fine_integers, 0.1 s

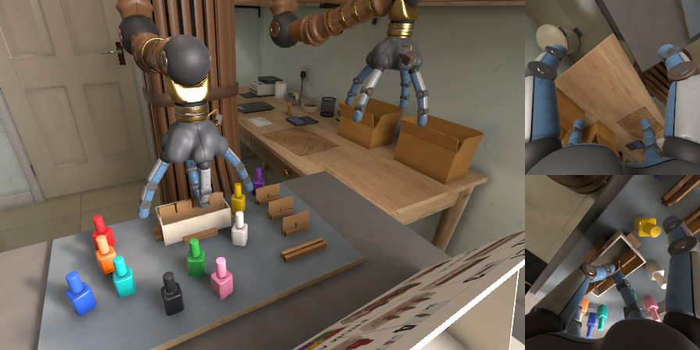R 517 -302 86, 0 0 -100, 98 -17 0, 0, tips 0 -7 179, 117 0 177, 0 9 179, -117 0 177. L 599 222 218, 0 -1 -100, 0 -100 1, 195, tips 0 110 179, 110 0 179, 0 -110 179, -110 0 179. Camera 1020 -528 445, -68 54 -49, 61 79 2
51731,-30178,8570,24055,20159,-10,0,0,-685,17850,11658,1,17689,4,934,17856,-11656,3,17690,59872,22199,21760,31354,-17,52,19540,0,10976,17882,10984,0,17878,-1,-10985,17878,-10984,2,17878

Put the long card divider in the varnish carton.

51697,-30231,8056,24048,20152,-4,0,0,1110,16710,11697,1,17679,4,-1865,15860,-11694,3,17681,59870,22218,21752,31357,-16,50,19540,0,10976,17882,10984,0,17878,-1,-10985,17878,-10984,2,17878
